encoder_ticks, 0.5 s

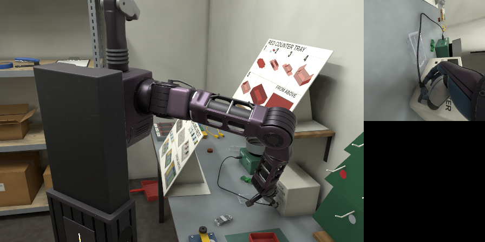R joints 73 85 -137 101 -51 -27 93, 342 -452 35, 29 -48 -83, 81 58 -4, 3, tips 11 27 91, 15 47 92, 6 38 53, -8 36 46, -18 35 43. Torso joints 693. Base. Camera -616 -605 705, 81 46 -35, 50 -87 1
2873,3016,490,3199,1470,1739,3111,3,11,27,91,15,47,92,6,38,53,-8,36,46,-18,35,43,693,0,0,2048

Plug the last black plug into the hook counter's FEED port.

2769,3022,596,3205,1473,1700,3070,0,13,38,86,18,37,85,6,38,53,-8,37,46,-18,35,43,693,0,0,2048
